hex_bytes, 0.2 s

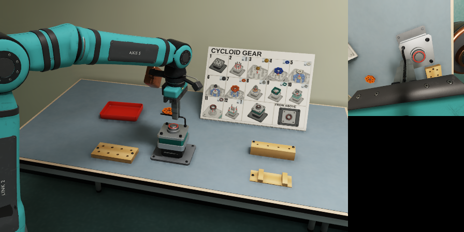R 2 613 1090, 0 100 1, -35 1 -94, 4. Camera 749, 0 49 87, 100 1 0

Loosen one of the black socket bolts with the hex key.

80383B8047FB80663AFFF
